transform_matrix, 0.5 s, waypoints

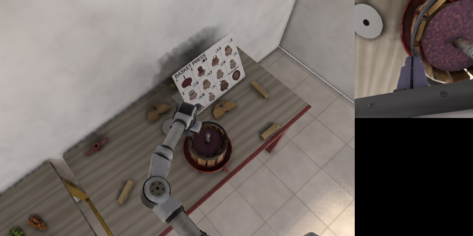R 788 -267 917, -2 1 -100, -86 -51 1, 2. Base. Camera 364 33 2147, 38 -22 -90, -63 -77 -8
matrix: 0.510 -0.860 -0.016 0.788 -0.860 -0.510 0.008 -0.267 -0.015 0.009 -1.000 0.917; gripper: 0.002
base: 0.000 0.000 0.000

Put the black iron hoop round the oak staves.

matrix: 0.510 -0.860 -0.023 0.788 -0.860 -0.510 0.003 -0.266 -0.014 0.018 -1.000 0.907; gripper: 0.000
